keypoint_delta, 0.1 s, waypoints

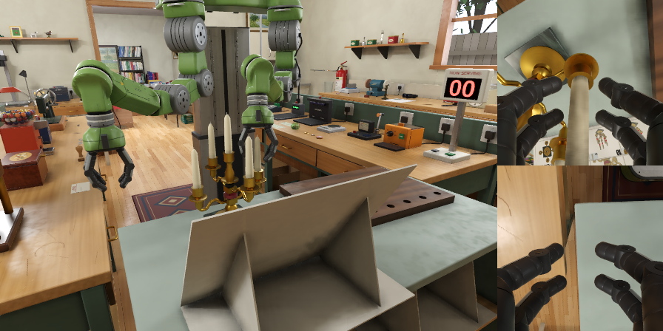R -357 292 721, 0 100 0, 89 0 45, 29, tips 18 -23 147, 18 22 147, -18 22 147, -18 -22 147. L 21 276 853, -1 97 -25, 100 2 3, 34, tips 19 25 147, 18 -25 147, -18 -25 146, -18 24 146. Base. Camera 1321, -1 33 94, 100 2 0

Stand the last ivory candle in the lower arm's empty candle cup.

R500499501496501497504501501t500500499i500500500m500500500r500500500 L499485543506500501497501501t500500500i500499500m500500500r500499500 B500500500
